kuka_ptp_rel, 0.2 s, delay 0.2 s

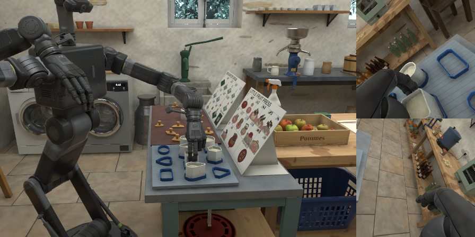R joints 138 84 -107 123 -93 84 -141, 371 -362 361, 0 0 -100, 100 0 0, 96, tips 15 -12 123, 21 106 124, 4 106 125, -13 107 122, -28 104 102. L joints 67 22 -76 69 80 -51 -18, 567 29 67, -1 -1 -100, -52 85 -1, 47, tips 14 -15 124, 24 -77 126, 6 -77 125, -10 -43 56, -22 -41 51. Torso joints 379. Base. Camera 1005 -965 587, -42 85 -32, 89 45 0

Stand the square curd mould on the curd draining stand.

R: PTP_REL {A1 -0.04, A2 -0.05, A3 -0.03, A4 -0.07, A5 -0.01, A6 -0.05, A7 -0.01}
L: PTP_REL {A1 -0.07, A2 -0.21, A3 0.05, A4 -0.48, A5 0.13, A6 0.06, A7 -0.37}
L: GRIP(45.0)
L: SET_thumb({thumb_x -0.8, thumb_y 21.2, thumb_z 3.8})
L: SET_index({index_x 1.1, index_y -11.0, index_z 1.4})
L: SET_middle({middle_x -0.2, middle_y -11.2, middle_z 2.9})
